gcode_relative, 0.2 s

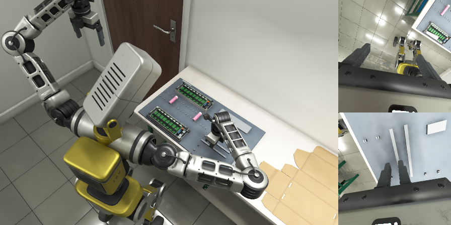R 326 -344 68, 0 0 -100, 96 -27 0, 18. L 343 282 448, 0 0 -100, 0 -100 0, 110. Base. Camera -281 -384 1076, 54 25 -80, 44 -90 2

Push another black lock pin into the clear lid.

T1 G91 G1 X-4.1 Y-44.5 Z-0.2 A0.0 B0.0 C0.0 S22.3
